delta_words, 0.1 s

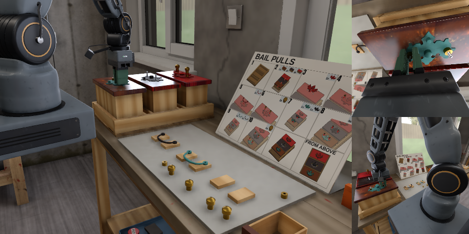R -191 210 1029, 0 100 0, -52 0 85, 13. Base. Camera 376, 0 32 95, 100 0 0

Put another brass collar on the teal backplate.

R right 0 open 15 B500500500
